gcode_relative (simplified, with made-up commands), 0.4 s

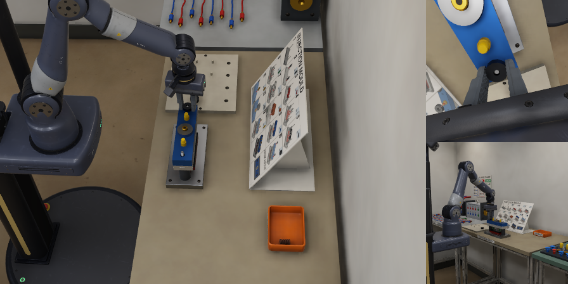R 467 69 137, 0 0 -100, -99 11 0, 27. Base. Camera 698 -1220 1523, -8 64 -77, 100 8 -4

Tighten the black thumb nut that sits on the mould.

G91 G1 X0.4 Y-0.2 Z-0.7 A0.0 B0.0 C-29.4 S14.9
